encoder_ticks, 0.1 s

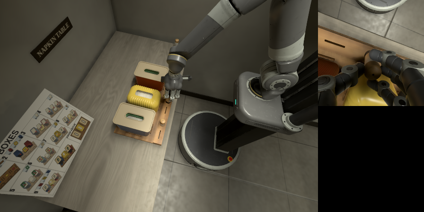R joints -1 28 6 122 -9 36 -112, 502 60 113, -2 5 -100, -32 95 5, 26, tips 0 -23 175, 30 5 176, 0 27 178, -30 3 176. Torso joints 779. Base. Camera 489 553 836, 7 -48 -88, -96 -26 7
2039,2367,2116,3434,1944,2458,773,26,0,-23,175,30,5,176,0,27,178,-30,3,176,779,0,0,2048

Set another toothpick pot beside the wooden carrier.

2043,2372,2117,3437,1948,2445,775,12,0,-17,174,30,6,176,0,18,175,-30,4,176,779,0,0,2048
